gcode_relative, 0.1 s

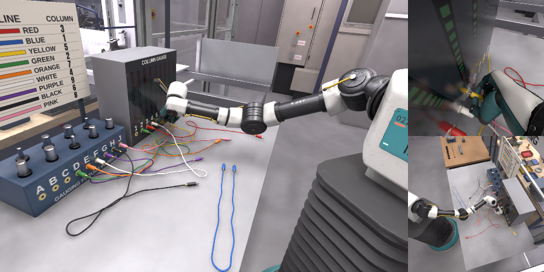R 495 -711 40, 52 -16 -84, -62 -75 -24, 1, tips 18 36 106, 18 58 108, 6 46 62, -10 43 56, -22 42 51. Base. Camera 693 238 515, -36 -80 -48, -93 37 8

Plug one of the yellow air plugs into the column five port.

G91 G1 X0.4 Y-0.1 Z0.2 A0.0 B0.0 C0.0 S0.0
M100 (thumb) 0.5 2.5 -1.5
M100 (index) 1.0 -2.0 -1.5
